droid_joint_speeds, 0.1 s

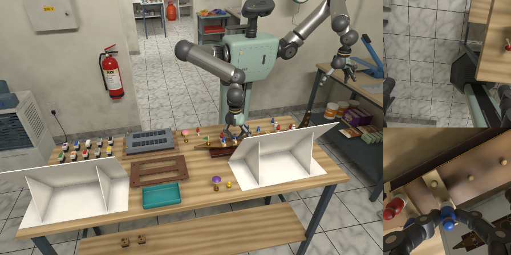R joints 122 41 -126 103 -68 19 82, 543 -254 103, 3 4 -100, 39 92 5, 11, tips 0 -15 144, 23 78 145, 0 14 146, -23 78 145. L joints -6 142 17 121 -61 45 -125, 418 343 266, 0 0 -100, 0 -100 0, 126, tips 0 76 145, 23 -102 129, 0 -74 147, -23 -102 129. Torso joints 679. Base. Camera 1442 -633 850, -80 15 -58, 20 98 -3

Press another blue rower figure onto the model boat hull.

[-0.01, 0.03, -0.01, 0.02, 0.01, -0.03, -0.01, 1.00, 0.000, 0.010, -0.010, 0.000, 0.000, 0.000, 0.000, -0.020, -0.020, 0.000, 0.000, 0.000, 0.00, 0.00, 0.00, 0.00, 0.00, 0.00, 0.00, 0.00, 0.000, 0.000, 0.000, 0.000, 0.000, 0.000, 0.000, 0.000, 0.000, 0.000, 0.000, 0.000, 0.000, 0.000, 0.000, 0.00]
